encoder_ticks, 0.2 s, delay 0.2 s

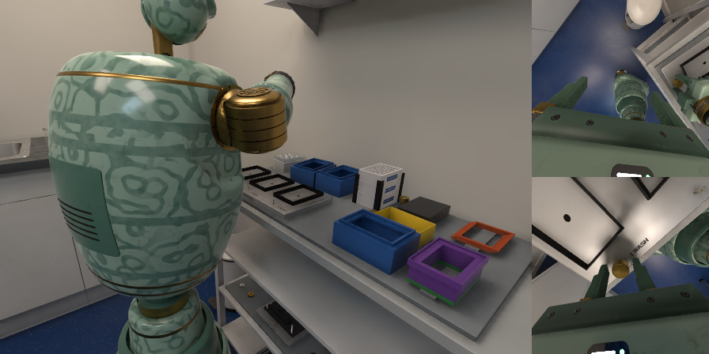R joints 110 -18 -117 70 134 -78 157, 430 137 55, 0 -1 -100, -81 -59 0, 42. L joints 134 75 -110 123 146 -120 105, 380 346 218, 0 0 -100, 29 -96 0, 110. Torso joints 307. Base. Camera -361 -533 400, 80 50 -33, 53 -85 1
3301,1844,712,2847,3578,1161,3831,42,3573,2899,799,3446,3714,677,3247,110,307,0,0,2048

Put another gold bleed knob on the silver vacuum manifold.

3353,1867,743,2878,3607,1135,3843,42,3573,2899,799,3447,3714,677,3247,110,307,0,0,2048
